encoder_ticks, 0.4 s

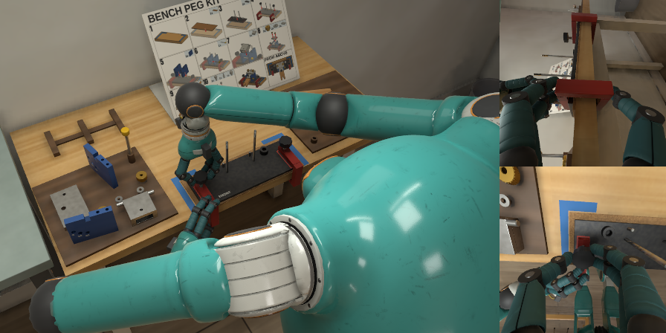R joints 79 1 -48 67 50 -104 152, 457 118 67, 0 -1 -100, 10 -100 1, 24, tips 0 -22 145, 12 19 146, -12 20 146. L joints 50 61 -98 96 -117 -52 168, 397 123 -9, 52 -85 -1, -1 1 -100, 70, tips 0 46 145, 12 -42 147, -12 -41 147. Torso joints 461. Base. Camera -203 425 934, 54 -37 -75, -53 -85 3
2949,2059,1506,2808,2619,862,3778,24,0,-22,145,12,19,146,-12,20,146,2619,2737,928,3142,718,1460,3964,70,0,46,145,12,-42,147,-12,-41,147,461,0,0,2048

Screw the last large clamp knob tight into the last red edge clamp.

2942,2057,1508,2811,2609,862,3839,9,0,-15,143,12,14,144,-12,14,144,2618,2737,928,3142,719,1460,3963,55,0,20,142,12,-26,145,-12,-25,145,461,0,0,2048
